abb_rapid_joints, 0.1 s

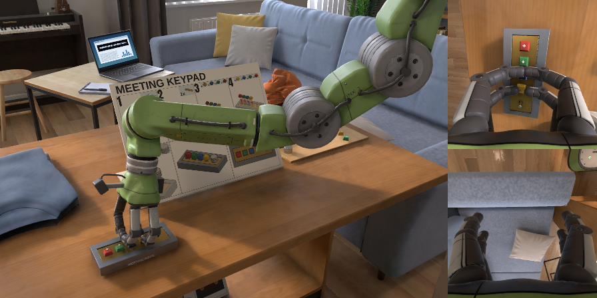R joints 60 66 -10 50 130 134 -20, 387 -735 207, 0 0 -100, 0 100 0, 126, tips 18 -74 147, 18 74 147, -18 74 147, -18 -74 147. L joints 58 4 36 55 131 105 -91, 286 645 27, -15 26 -95, 99 2 -15, 0, tips 18 6 130, 18 -3 130, -18 -13 131, -18 11 128. Torso joints 761. Base. Camera -362 841 574, 75 -48 -46, -53 -85 1
T_ROB_R: MoveAbsJ [60.3,66.0,-10.0,49.6,130.5,133.8,-19.8], vmax, fine, tool0;
T_ROB_R: g_MoveTo 126.1;
T_ROB_R: Set_thumb [18.4,-73.8,146.7];
T_ROB_R: Set_index [18.4,73.6,146.7];
T_ROB_R: Set_middle [-18.4,73.6,146.7];
T_ROB_R: Set_ring [-18.4,-73.6,146.7];
T_ROB_L: MoveAbsJ [57.8,4.0,36.4,54.7,131.4,105.1,-91.1], vmax, fine, tool0;
T_ROB_L: g_MoveTo 0.0;
T_ROB_L: Set_thumb [18.4,6.5,129.6];
T_ROB_L: Set_index [18.4,-2.7,129.7];
T_ROB_L: Set_middle [-18.4,-13.1,130.8];
T_ROB_L: Set_ring [-18.4,11.4,127.9];
Set_torso [760.5];
Set_base [0.0,0.0,0.0];

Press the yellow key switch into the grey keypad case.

T_ROB_R: MoveAbsJ [60.2,65.7,-9.9,50.2,130.0,134.4,-20.1], vmax, fine, tool0;
T_ROB_L: MoveAbsJ [57.8,4.4,35.4,54.2,132.0,103.8,-90.4], vmax, fine, tool0;
T_ROB_L: Set_thumb [18.4,1.7,126.8];
T_ROB_L: Set_index [18.4,5.4,124.1];
T_ROB_L: Set_middle [-18.4,-1.8,124.8];
T_ROB_L: Set_ring [-18.4,3.0,124.7];
Set_base [-0.1,0.1,0.0];
